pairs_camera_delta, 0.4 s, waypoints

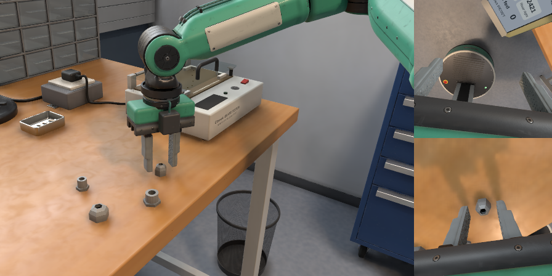R -86 44 741, -6 89 45, 87 -17 46, 38. L -150 88 81, -5 89 45, -24 -45 86, 110. Camera 403, 6 -89 -45

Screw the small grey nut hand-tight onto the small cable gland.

R: position x=+0 y=+11 z=+6 rotation rx=+0.0 ry=+0.0 rz=+0.0 | L: position x=+0 y=+0 z=+0 rotation rx=+0.0 ry=+0.0 rz=+0.1
